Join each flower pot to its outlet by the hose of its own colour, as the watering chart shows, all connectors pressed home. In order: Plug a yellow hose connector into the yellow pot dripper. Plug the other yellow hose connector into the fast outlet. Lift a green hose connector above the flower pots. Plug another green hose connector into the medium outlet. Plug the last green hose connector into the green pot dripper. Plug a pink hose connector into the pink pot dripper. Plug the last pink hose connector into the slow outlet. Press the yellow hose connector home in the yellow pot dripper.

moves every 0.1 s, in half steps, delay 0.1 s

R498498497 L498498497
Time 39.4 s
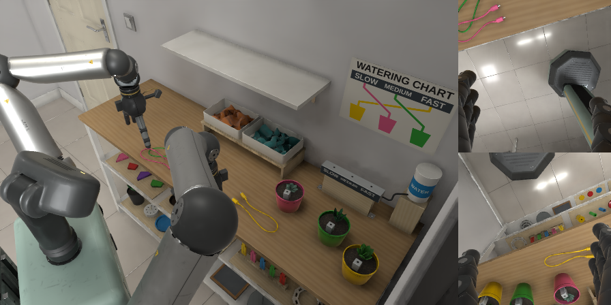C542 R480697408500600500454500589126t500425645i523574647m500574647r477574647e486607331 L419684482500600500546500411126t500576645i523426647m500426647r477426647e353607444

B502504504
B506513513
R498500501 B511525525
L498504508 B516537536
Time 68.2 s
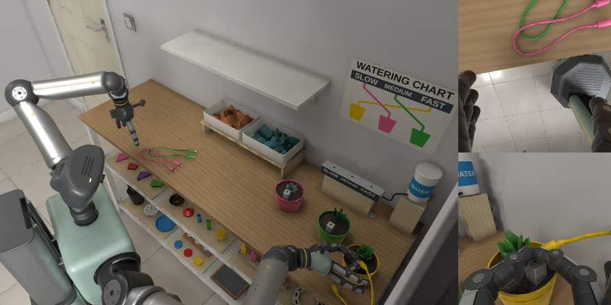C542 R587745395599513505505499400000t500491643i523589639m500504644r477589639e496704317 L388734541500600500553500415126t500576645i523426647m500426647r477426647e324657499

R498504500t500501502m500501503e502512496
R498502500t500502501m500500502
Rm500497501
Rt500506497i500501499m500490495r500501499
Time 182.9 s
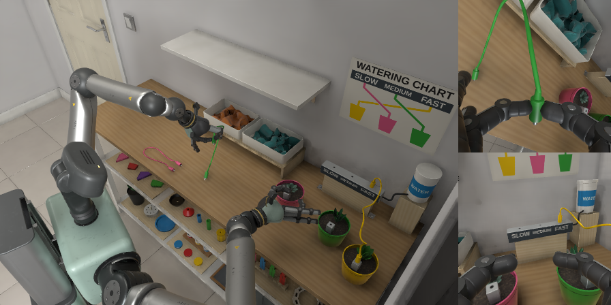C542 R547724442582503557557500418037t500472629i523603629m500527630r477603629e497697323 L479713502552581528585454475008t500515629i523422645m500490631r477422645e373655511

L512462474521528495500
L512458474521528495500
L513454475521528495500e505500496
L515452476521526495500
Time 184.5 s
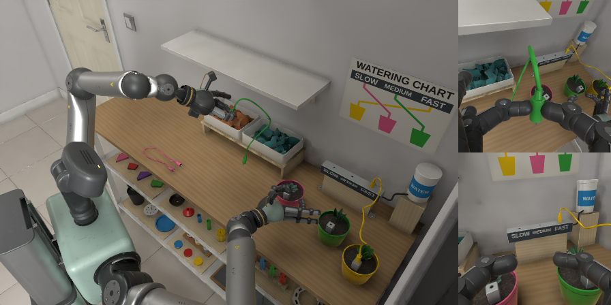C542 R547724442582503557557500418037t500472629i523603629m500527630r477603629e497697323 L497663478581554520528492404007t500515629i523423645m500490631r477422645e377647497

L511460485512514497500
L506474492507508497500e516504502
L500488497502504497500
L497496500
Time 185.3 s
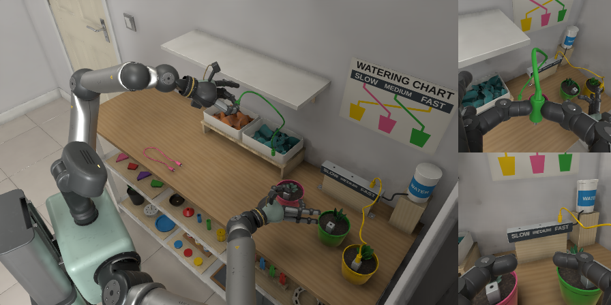C542 R547724442582503557557500418037t500472629i523603629m500527630r477603629e497697323 L500655475584551516519500402007t500515629i523423645m500490631r477422645e380648497

L496500502
L495500504
hold
hold
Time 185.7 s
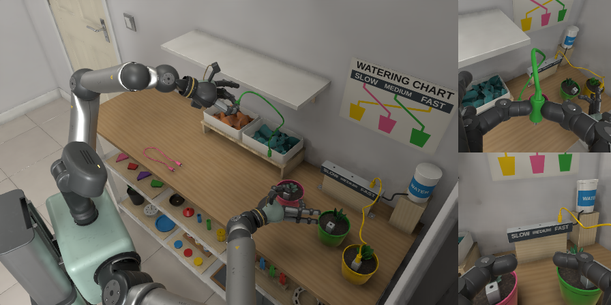C542 R547724442582503557557500418037t500472629i523603629m500527630r477603629e497697323 L500656475584551516519500402007t500515629i523423645m500490631r477422645e380648497

hold
hold
hold
hold
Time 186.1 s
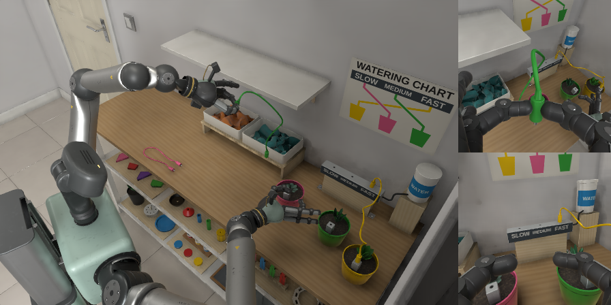C542 R547724442582503557557500418037t500472629i523603629m500527630r477603629e497697323 L500656475584551516519500402007t500515629i523423645m500490631r477422645e380648497

hold
hold
hold
hold
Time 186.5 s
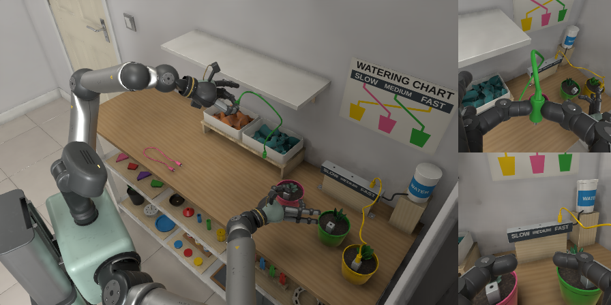C542 R547724442582503557557500418037t500472629i523603629m500527630r477603629e497697323 L500656475584551516519500402007t500515629i523423645m500490631r477422645e380648497

hold
hold
hold
hold
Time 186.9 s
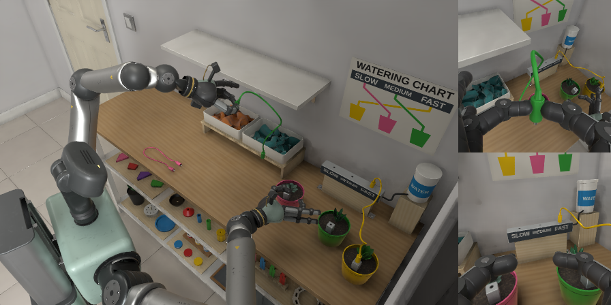C542 R547724442582503557557500418037t500472629i523603629m500527630r477603629e497697323 L500656475584551516519500402007t500515629i523423645m500490631r477422645e380648497

hold
hold
hold
hold
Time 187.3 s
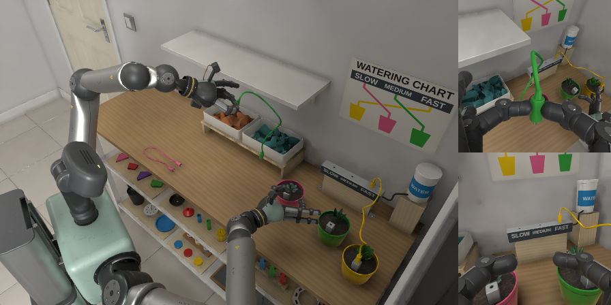C542 R547724442582503557557500418037t500472629i523603629m500527630r477603629e497697323 L500656475584551516519500402007t500515629i523423645m500490631r477422645e380648497

hold
hold
hold
hold
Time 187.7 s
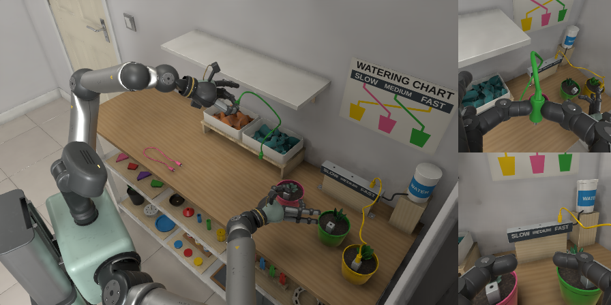C542 R547724442582503557557500418037t500472629i523603629m500527630r477603629e497697323 L500656475584551516519500402007t500515629i523423645m500490631r477422645e380648497

hold
hold
hold
hold
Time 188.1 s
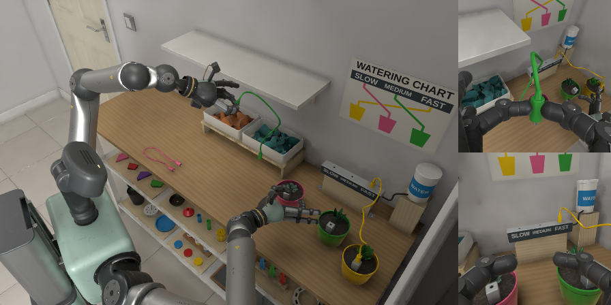C542 R547724442582503557557500418037t500472629i523603629m500527630r477603629e497697323 L500656475584551516519500402007t500515629i523423645m500490631r477422645e380648497

hold
Lm500518487
hold
hold
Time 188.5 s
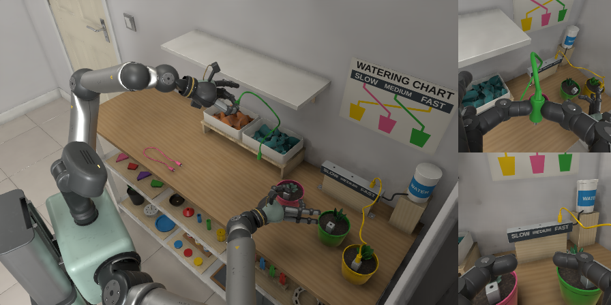C542 R547724442582503557557500418037t500472629i523603629m500527630r477603629e497697323 L500656475584551516519500402007t500515629i523423645m500490631r477422645e380648497

hold
hold
hold
hold
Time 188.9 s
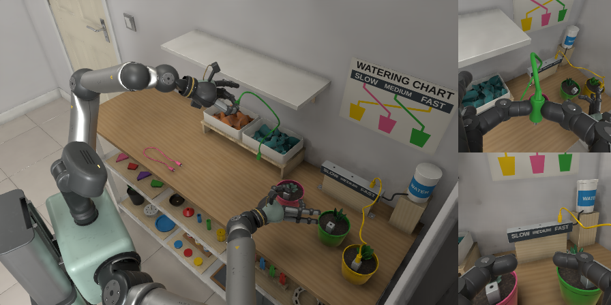C542 R547724442582503557557500418037t500472629i523603629m500527630r477603629e497697323 L500656475584551516519500402007t500515629i523423645m500490631r477422645e380648497

hold
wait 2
L502498497
L509500491501502498500
L519502484501504498500
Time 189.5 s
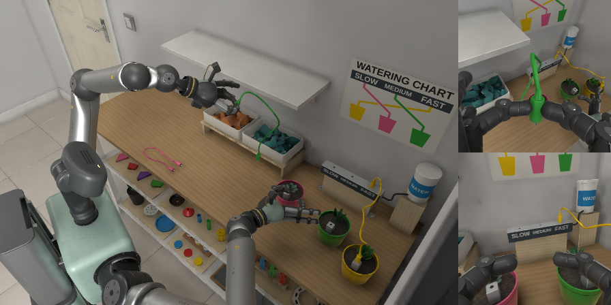C542 R547724442582503557557500418037t500472629i523603629m500527630r477603629e497697323 L501656475585551516519500402007t500515629i523423645m500490631r477422645e381648497

L526500477500504497500
L533498472501504496500
L537498470501506496500
L541500468501506496500
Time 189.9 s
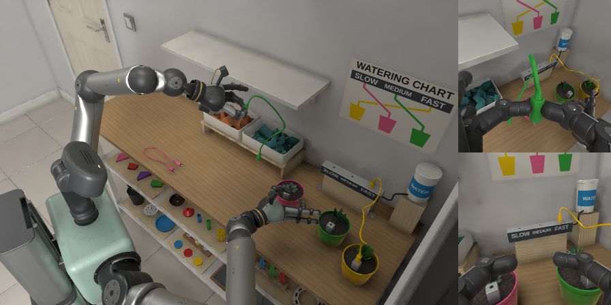C542 R547724442582503557557500418037t500472629i523603629m500527630r477603629e497697323 L509656469586549513515500401007t500515629i523423645m500490631r477422645e387648493

L540500469501506496500
L540500469501506496500
L540500469501506496500
L540500469500506493500
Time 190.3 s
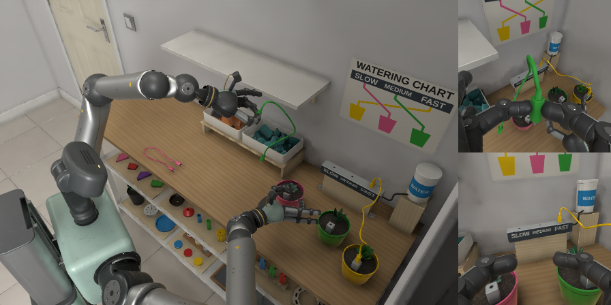C542 R547724442582503557557500418037t500472629i523603629m500527630r477603629e497697323 L517656462588547510511500401007t500515629i523423645m500490631r477422645e392648490

L540498469500506493500
L540500469501506496500
L540500469501506496500
L538498468501506496500
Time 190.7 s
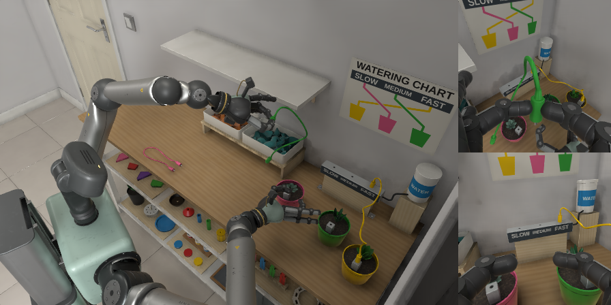C542 R548724442582503557557500418037t500472629i523603629m500527630r477603629e497697323 L528657454590544506506500400007t500515629i523423645m500490631r477422645e401650484

L538498471501506496500
L540498469499506494500
L538498471499506494500
L536498471501504496500
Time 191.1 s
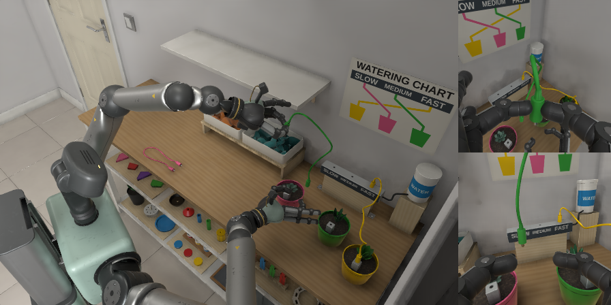C542 R548724442582503557557500418037t500472629i523603629m500527630r477603629e497697323 L537657447591541502502500400007t500515629i523423645m500490631r477422645e408653477

L528498476501504496500
L517498483
L509500491500502497500
hold
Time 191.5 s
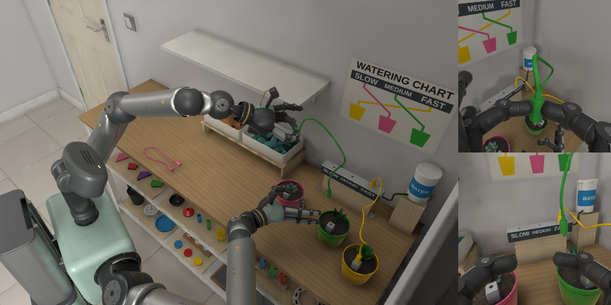C542 R548724442582503557557500418037t500472629i523603629m500527630r477603629e497697323 L543657443592540500500500400007t500515629i523423645m500490631r477422645e412655473

hold
hold
hold
hold
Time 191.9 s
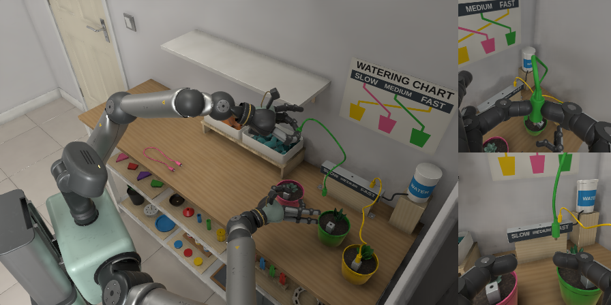C542 R547724442582503557557500418037t500472629i523603629m500527630r477603629e497697323 L543657443592539500500500400007t500515629i523423645m500490631r477422645e412655473

hold
hold
hold
hold
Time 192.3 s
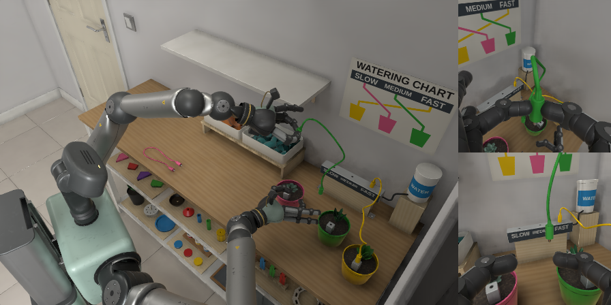C542 R548724442582503557557500418037t500472629i523603629m500527630r477603629e497697323 L543657443592539500500500400007t500515629i523423645m500490631r477422645e412655474

hold
hold
hold
hold
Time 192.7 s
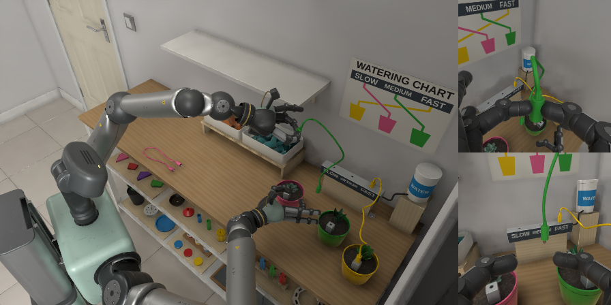C542 R548724442582503557557500418037t500472629i523603629m500527630r477603629e497697323 L543657443592539500500500400007t500515629i523423645m500490631r477422645e412655474

hold
hold
hold
hold
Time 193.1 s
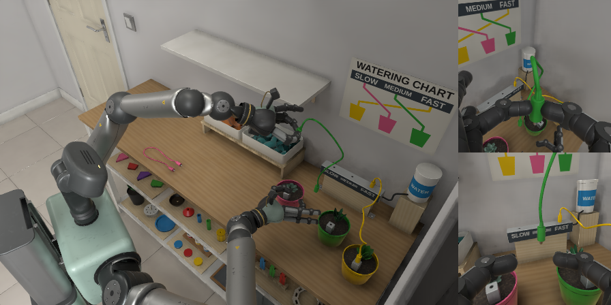C542 R548724442582503557557500418037t500472629i523603629m500527630r477603629e497697323 L543657443592539500500500400007t500515629i523423645m500490631r477422645e412655474

hold
hold
hold
hold
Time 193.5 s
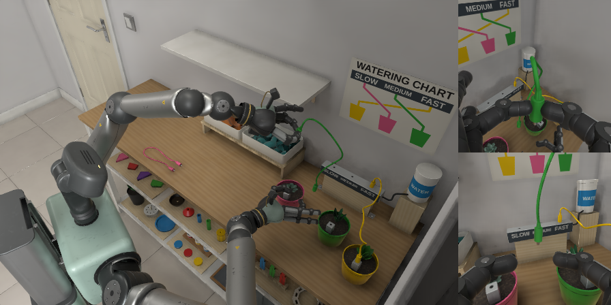C542 R547724442582503557557500418037t500472629i523603629m500527630r477603629e497697323 L543657443592539500500500400007t500515629i523423645m500490631r477422645e412655474

hold
hold
hold
Lt500490496m500518486
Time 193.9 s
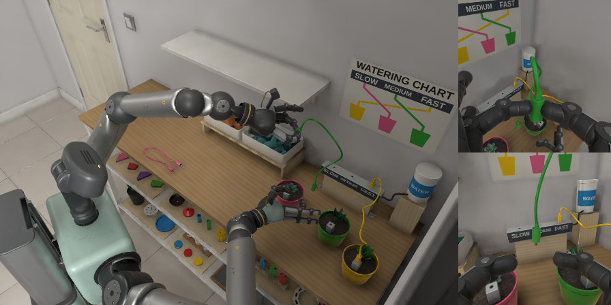C542 R547724442582503557557500418037t500472629i523603629m500527630r477603629e497697323 L543657443592539500500500400007t500515629i523423645m500490631r477422645e412655474

hold
hold
hold
hold
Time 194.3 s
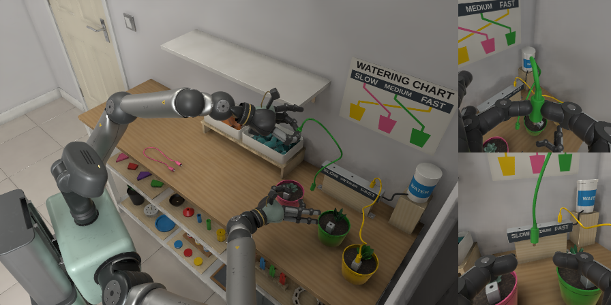C542 R547724442582503557557500418037t500472629i523603629m500527630r477603629e497697323 L543657443592539500500500400007t500515629i523423645m500490631r477422645e412655474

hold
hold
hold
hold
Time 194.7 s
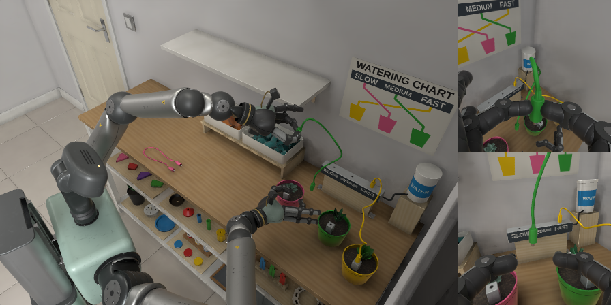C542 R547724442582503557557500418037t500472629i523603629m500527630r477603629e497697323 L543657443592539500500500400007t500515629i523423645m500490631r477422645e412655474

hold
hold
hold
hold
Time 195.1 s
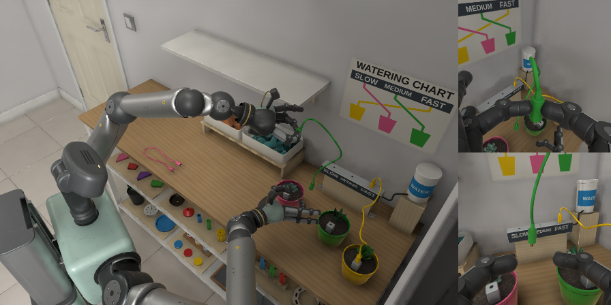C542 R547724442582503557557500418037t500472629i523603629m500527630r477603629e497697323 L543657443592539500500500400007t500515629i523423645m500490631r477422645e412655474

R499498504502500501500
R506500509t500501499i500499501m500498499
R512502514502500504500t500504498i500496504m500493498r500497502
R514504518504502508500t500501500i500500501m500498501r500500499 L497498500
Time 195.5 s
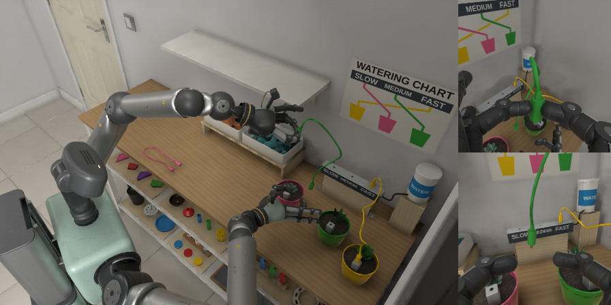C542 R549724444582504557557502418034t500473629i523602629m500525629r477602630e498696325 L543657443592539500500500400007t500515629i523423645m500490631r477422645e412655474

R519504521506502509500t500502500i500499501m500497500r500499501
R524504522506502509500t500499501i500501499m500501502r500502498
R525504520506502509500t500500501
R524500522507502507500i500502498
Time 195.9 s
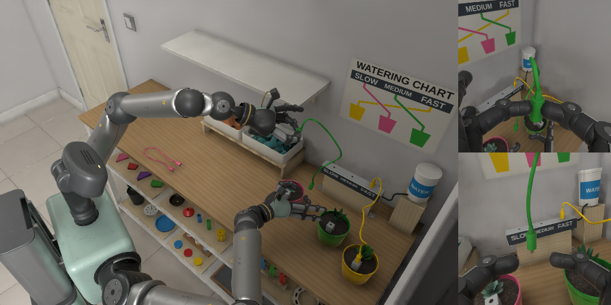C542 R555726448583507556555510417032t500474629i523600631m500523631r477602629e501696330 L543657443592539500500500400007t500515629i523423645m500490631r477422645e412655473

R526500522t500501500
R526502522m500499500
R524502518i500503497
R518500516
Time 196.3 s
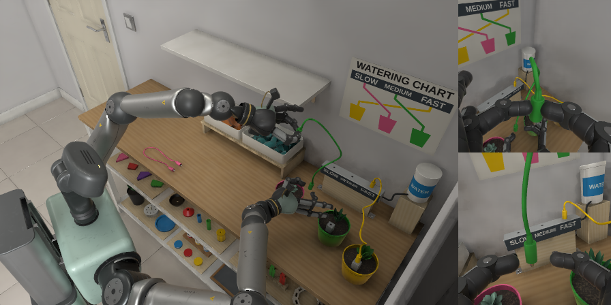C542 R560727452583508555554513417031t500475629i523600632m500523631r477602629e502696334 L543657443592539500500500400007t500515629i523423645m500490631r477422645e412655473

R512498511
R507498507
hold
hold
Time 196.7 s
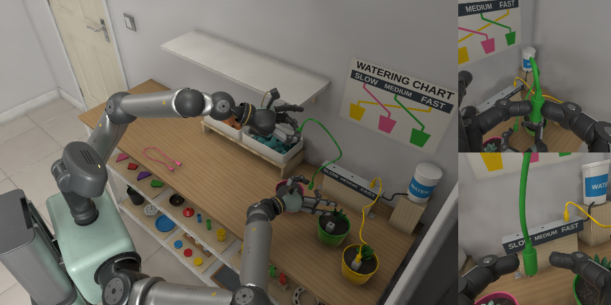C542 R564727454583508555554513417030t500475629i523600631m500523631r477602629e503696337 L543657443592539500500500400007t500515629i523423645m500490631r477422645e412655473

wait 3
R496498502
R495496504
hold
hold
R497498500
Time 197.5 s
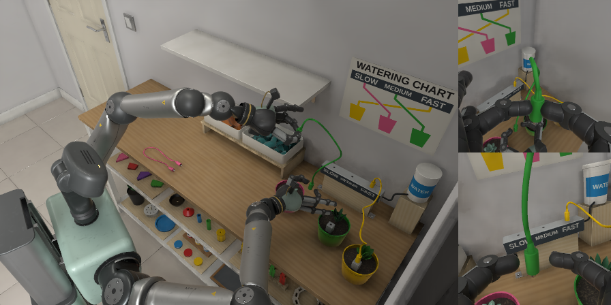C542 R563727455583508555554513417030t500475629i523600631m500523631r477602629e503696337 L543657443592539500500500400007t500515629i523423645m500490631r477422645e412655473

Rt500501500i500502498m500498500
R497496500t500500499m500499499
R494492501t500502499i500501499m500496498r500499501
Rt500501500i500503497m500498500r500500501
Rt500504500m500495500
Rt500504500m500496501
